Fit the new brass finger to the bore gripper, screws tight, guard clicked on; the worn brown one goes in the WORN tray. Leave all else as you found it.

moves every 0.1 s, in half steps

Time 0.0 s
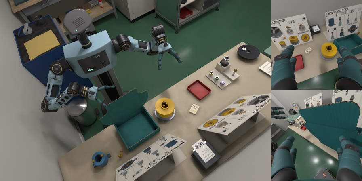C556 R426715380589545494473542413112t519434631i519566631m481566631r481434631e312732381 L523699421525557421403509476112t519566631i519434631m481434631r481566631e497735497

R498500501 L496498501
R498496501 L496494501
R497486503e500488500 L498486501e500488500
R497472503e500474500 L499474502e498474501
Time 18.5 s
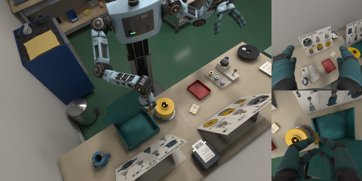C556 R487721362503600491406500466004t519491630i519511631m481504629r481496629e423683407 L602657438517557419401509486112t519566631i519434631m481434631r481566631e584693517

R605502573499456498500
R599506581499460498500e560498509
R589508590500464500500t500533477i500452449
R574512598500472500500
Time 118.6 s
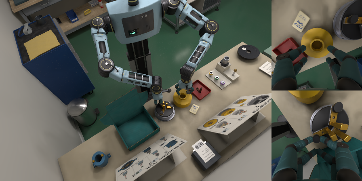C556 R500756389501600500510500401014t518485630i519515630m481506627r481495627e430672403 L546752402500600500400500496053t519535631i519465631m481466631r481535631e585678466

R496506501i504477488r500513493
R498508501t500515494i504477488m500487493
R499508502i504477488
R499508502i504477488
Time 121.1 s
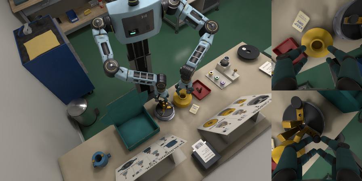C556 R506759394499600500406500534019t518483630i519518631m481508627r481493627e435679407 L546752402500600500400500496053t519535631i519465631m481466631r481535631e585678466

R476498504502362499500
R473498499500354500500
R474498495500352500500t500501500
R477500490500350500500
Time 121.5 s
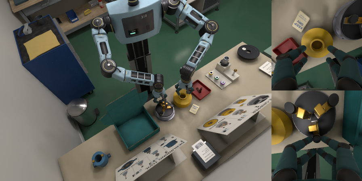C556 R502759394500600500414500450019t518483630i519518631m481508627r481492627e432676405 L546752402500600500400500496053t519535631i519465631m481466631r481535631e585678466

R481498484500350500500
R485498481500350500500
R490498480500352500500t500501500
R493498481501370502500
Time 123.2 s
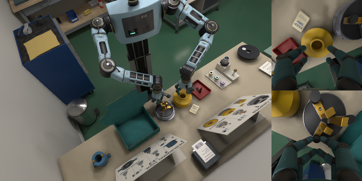C556 R501759393500600500441500419014t518485630i519515630m481506627r481495627e431674404 L546752402500600500400500496053t519535631i519465631m481466631r481535631e585678466

R517500516499650498500t500517493i500474487m500482490r500518490
R520500511499650498500t500518492i500472485m500480488r500520488
R522498506500648500500t500519491i500471484m500479487r500521487
R523498500500648500500t500518492i500473486m500481489r500519488
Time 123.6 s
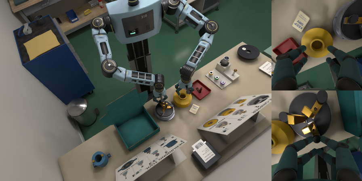C556 R504759394500600500400500495013t518485630i519515630m481505627r481495627e433677406 L546752403500600500400500496053t519535631i519465631m481466631r481535631e585678466

R518498497500630500500t500517493i500474487m500482490r500518489
R510498497498586501500t500516493r500517490
Ri500475488m500483491
Rt501515494i500476488m500484491r500516491
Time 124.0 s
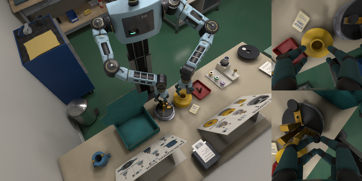C556 R507759394499600500415499552014t518485630i519515630m481506628r481495628e436679408 L546752402500600500400500496053t519535631i519465631m481466631r481535631e585678466

R499498502i500476489
R499498502499500498500i500477489m500485492r500515492
Rt500514494
Ri500478490m500486492r500514492
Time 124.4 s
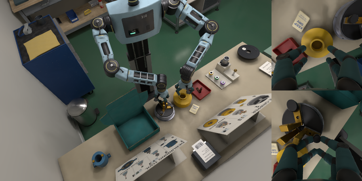C556 R507759394500600500415500553014t519485630i519515630m481506628r481495628e436679408 L546752403500600500400500496053t519535631i519465631m481466631r481535631e585678466

Rt500508497i500486495m500491496r500509496
R499498502500498500500t500502499i500498499m500498499r500502499
R495498503500480500500t500498500i500502500m500502500r500498500
R487500506500436500500t500498500i500502500m500503500r500498500
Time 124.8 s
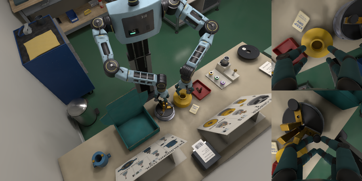C556 R507759394500600500412500547018t519484630i519518631m481508628r481493628e435679408 L546752402500600500400500496053t519535631i519465631m481466631r481535631e585678466

R479500506500390500500t500498500m500502500
R474500505500362500500
R475498499500354500500
R476498494500352500500t500501500i500499500
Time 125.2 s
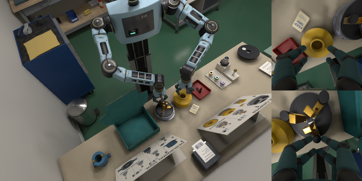C556 R503759394500600500405500470020t519482630i519518631m481509628r481492628e433677406 L546752403500600500400500496053t519535631i519465631m481466631r481535631e585678466

R477498490500350500500m500505501r500494501
R481498484500350500500m500506501r500493501
R485498483501350502500m500505501
R490498480501352502500
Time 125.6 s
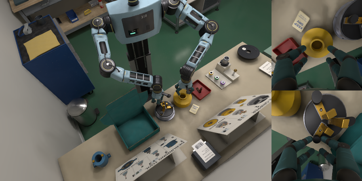C556 R500759391500600500464500407019t519483630i519518631m481514629r481486629e431674404 L546752402500600500400500496053t519535631i519465631m481466631r481535631e585678466

R493500481501370502500
R494500487500416500500
R497498495500460500500
Rt500500501
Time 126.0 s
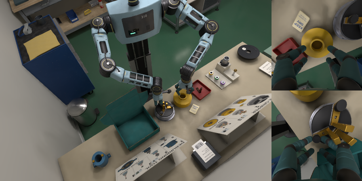C556 R500759389500600500512500401019t519483630i519518631m481514629r481486629e431672404 L546752402500600500400500496053t519535631i519465631m481466631r481535631e585678466

hold
Ri500501500
Rt500503499i500495498m500499500r500501500
Rt500516493i500475489m500479491r500521491
R499500504500520500500t500523489i500466481m500470483r500531483
R499500513499566498500i500469482m500475485r500525485
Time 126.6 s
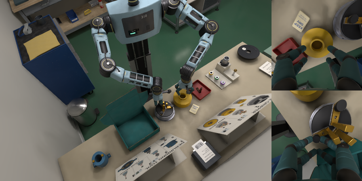C556 R500759389499600500510500400014t519485630i519514630m481505626r481495626e431672404 L546752402500600500400500496053t519535631i519465631m481466631r481535631e585678466

R501498520499610498500t500520491i500471484m500481489r500519489
R504498524499638498500t500521490i500470483m500480488r500520488
R510498522500646500500t500522489i500468481m500478486r500521486
R516498521500650500500t500523488i500467480m500477485r500523485
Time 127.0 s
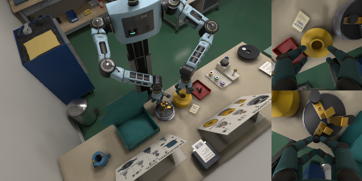C556 R501759392500600500441500419013t518485630i519514630m481505626r481495626e431674404 L546752402500600500400500496053t519535631i519465631m481466631r481535631e585678466

R519498516500650500500
R522498511499650498500t500522489i500467481m500478486r500522486
R522498506499648498500t501521490i500468482m500479487r500521487
R523500500499650498500
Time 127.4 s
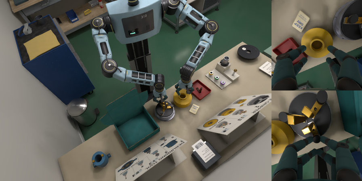C556 R504759394500600500400500495013t518485630i519515630m481505627r481495627e433677406 L546752403500600500400500496053t519535631i519465631m481466631r481535631e585678466

R520500497500630500500t500520491i500469483m500480488r500520488
R512500497500586500500
Rt500519491i500470483m500481488r500519488
Rt500519492m500482489r500518489
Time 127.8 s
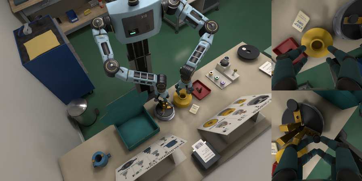C556 R507759394500600500415499552013t518485630i519515630m481505627r481495627e436679408 L546752403500600500400500496053t519535631i519465631m481466631r481535631e585678466

Ri500471484
Rt500518492
Rt500511495i500481492m500489494r500511494
Rt500502499i500497499m500498499r500502499
R495498503500480500500t500498500i500502500m500502500r500498500
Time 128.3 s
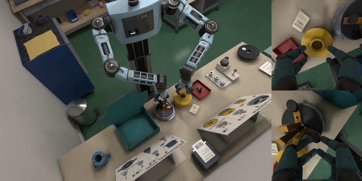C556 R507759394500600500415500552016t518484630i519516630m481506627r481494627e436679408 L546752403500600500400500496053t519535631i519465631m481466631r481535631e585678466

R489498505500436500500i500502500m500502500r500498500
R481500505500390500500t500499500
R476500504500362500500
R473500499500352500500
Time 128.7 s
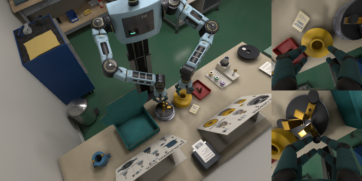C556 R504759394500600500400500492019t518483630i519518631m481508627r481492627e434678406 L546752403500600500400500496053t519535631i519465631m481466631r481535631e585678466

R476498494500350500500t500501500
R477498490500350500500
R481498484502352499500i500499500
R483498484502352499500
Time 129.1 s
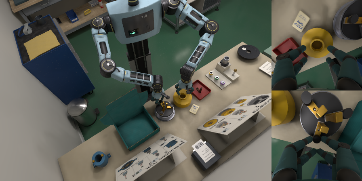C556 R501759392500600500444500417019t518483630i519518631m481508627r481492627e431675405 L546752402500600500400500496053t519535631i519465631m481466631r481535631e585678466

R488498480500352500500
R493498481500370500500
R496498486500414500500t500501499
hold
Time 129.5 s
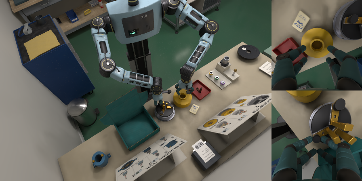C556 R500759389500600500510500400018t518483630i519518631m481508627r481492627e431673404 L546752403500600500400500496053t519535631i519465631m481466631r481535631e585678466

hold
hold
hold
Rt500498501m500507504r500493504
R497500503500510500500t500512495i500478490m500486494r500514494
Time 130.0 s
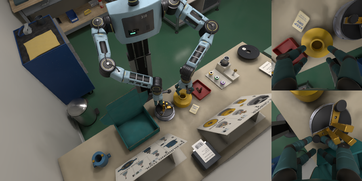C556 R500759389500600500511500401018t518482630i519517630m481510629r481490629e431673404 L546752403500600500400500496053t519535631i519465631m481466631r481535631e585678466

R499500511500550500500t500526487i500461475m500468479r500531479
R499500519500598500500t500523489i500466479m500471481r500529481
R502498524500632500500t500520491i500470483m500477485r500523485 L499498502
R509498525500646500500t501521490i500468481m500476484r500525484
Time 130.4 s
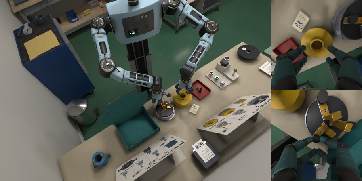C556 R500759392500600500456500410013t518485629i519514630m481505627r481495627e431674404 L546752402500600500400500496053t519535631i519465631m481466631r481535631e585678466

R512498522500648500500t501523489i500466478m500474481r500527481
R517500518500650500500t501524488i500463476m500472479r500529479
R520500513498650499500t500525487i500462474m500470477r500530477
R523500508498650501500i500463475m500471478r500529478
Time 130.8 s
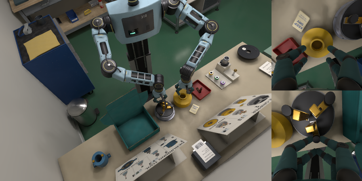C556 R503759394500600500402500478013t519485629i519514630m481505627r481495627e432676406 L546752403500600500400500496053t519535631i519465631m481466631r481535631e585678466

R523498502499648498500t500524488i500464476m500472479r500528479
R520498497499640498500t500523488i500464477m500473480r500527480
R514498496499598498500
R506498498500552500500t500522489i500465478m500474481r500526481
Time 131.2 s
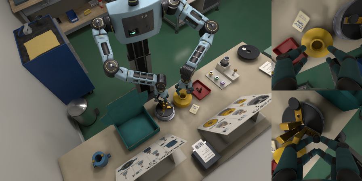C556 R507759394500600500413500550013t518485629i519514630m481505627r481495627e435679407 L546752403500600500400500496053t519535631i519465631m481466631r481535631e585678466

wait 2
Ri500466479m500474482r500526482
Rt500517493i500473486m500480488r500520488
Rt500506498i500490496m500493496r500507496
R497500503500490500500t500499500i500501500m500501500r500499500
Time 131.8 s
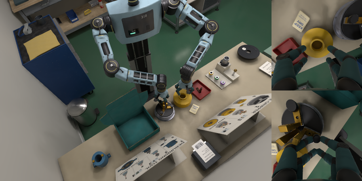C556 R507759394500600500415500552015t518484629i519515630m481506628r481494628e435679408 L546752403500600500400500496053t519535631i519465631m481466631r481535631e585678466

R491500505500450500500t500499500i500501500m500501500r500499500
R483500507500402500500t500499500
R476500504500368500500
R473498501500354500500
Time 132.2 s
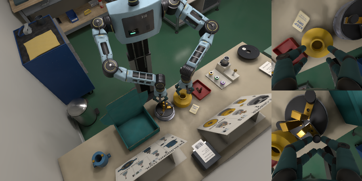C556 R504759394500600500400500499018t518483630i519517630m481507628r481493628e434678407 L547752403500600500400500496053t519535631i519465631m481466631r481535631e585678466

R474498495500352500500
R477498492500350500500
R480498487500352500500t500501499i500498499
R483498484500350500500
